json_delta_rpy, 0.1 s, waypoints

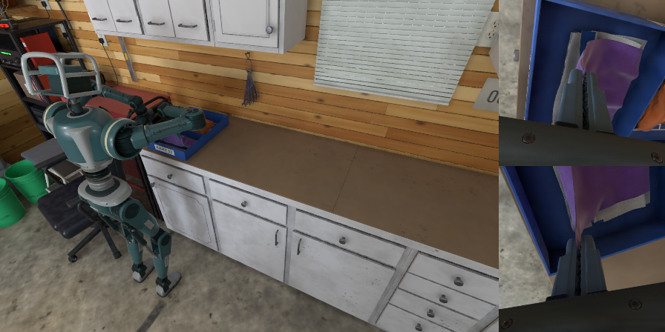R 431 -135 134, 24 0 -97, 97 0 24, 2. L 430 76 136, 24 -1 -97, 97 2 24, 2. Base. Camera -542 -1189 984, 67 40 -63, 48 -88 -5

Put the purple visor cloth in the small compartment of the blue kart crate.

{"right": {"position": {"x": -4.8, "y": -0.2, "z": -3.8}, "rotation": {"roll": -0.1, "pitch": 0.1, "yaw": 0.1}, "grip": 0.00}, "left": {"position": {"x": -5.3, "y": 0.6, "z": -4.4}, "rotation": {"roll": 0.1, "pitch": 0.1, "yaw": 0.0}, "grip": 0.05}, "base": {"forward": 0.0, "left": -0.8, "turn_left": 0.0}}
